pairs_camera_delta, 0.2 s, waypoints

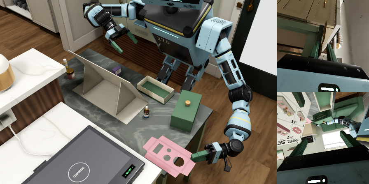R -55 -245 1323, 67 74 -7, 65 -53 55, 110. L 254 305 1145, -97 18 -19, 0 -72 -70, 25. Base. Camera 1022, 0 -71 -70

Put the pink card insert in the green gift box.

R: position x=+0 y=+0 z=+0 rotation rx=-0.1 ry=-0.1 rz=-0.1 | L: position x=-18 y=+4 z=-4 rotation rx=+0.5 ry=+0.0 rz=+0.0 grip=-4 | base forward=+0 left=+0 turn_left=+0.0
